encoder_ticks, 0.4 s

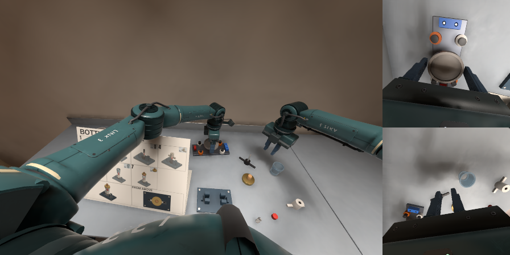R joints 83 34 -96 71 -92 79 -100, 563 -228 110, 0 -1 -100, -68 -74 1, 24. L joints 79 1 -102 42 -88 74 -38, 581 36 53, 0 -1 -100, -98 -19 1, 88. Torso joints 483. Base. Head 15 41. Camera 111 22 569, 73 20 -66, 26 -97 0
2998,2439,956,2854,996,2951,905,24,2945,2060,892,2525,1043,2888,1620,88,483,0,0,2048,2219,2515

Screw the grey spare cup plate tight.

2998,2439,956,2854,996,2951,905,24,2946,2062,892,2529,1042,2889,2164,88,483,0,0,2048,2219,2515
